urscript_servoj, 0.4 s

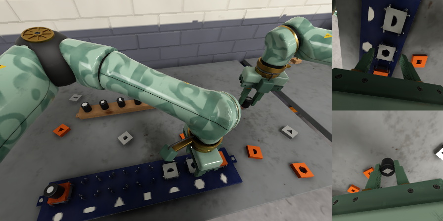R joints 111 53 -100 100 -118 105 23, 516 -290 101, 1 0 -100, -19 -98 0, 29. L joints 108 -3 -100 109 122 -93 61, 319 -80 57, -1 0 -100, 98 22 -1, 59. Torso joints 270. Base. Head 0 49. Camera 173 -1 442, 66 0 -75, 0 -100 0
servoj([1.9326, 0.9310, -1.7477, 1.7374, -2.0545, 1.8332, 0.4085]) # right
rq_move(187) # right
servoj([1.8855, -0.0566, -1.7450, 1.8955, 2.1274, -1.6161, 1.0621]) # left
rq_move(117) # left
set_torso([0.270])
set_base([0.000, 0.000, 0.0000])
set_head([0.0013, 0.8514])

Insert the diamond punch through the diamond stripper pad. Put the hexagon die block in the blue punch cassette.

servoj([1.9170, 0.9644, -1.6447, 2.0465, -2.0898, 1.9204, 1.0515]) # right
rq_move(206) # right
servoj([1.9761, 0.2033, -1.7583, 2.0460, 2.1831, -1.6048, 1.1319]) # left
set_head([0.0039, 0.8507])
